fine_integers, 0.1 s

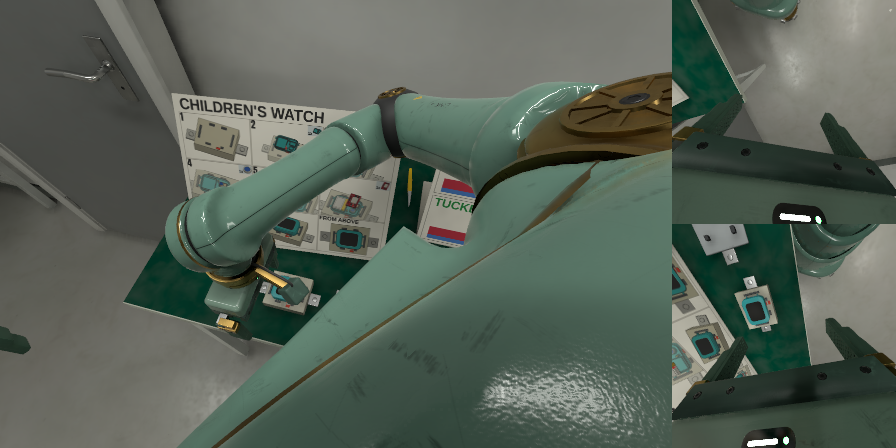R 293 -80 138, 0 0 -100, -50 87 0, 110. L 411 221 237, 0 0 -100, 0 100 0, 110. Base. Camera 91 -49 629, 36 -37 -86, -72 -70 0
29291,-8032,13842,8122,-30342,-38,10980,41136,22089,23721,1,-31408,-5,11000,0,0,0

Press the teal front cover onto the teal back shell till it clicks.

done
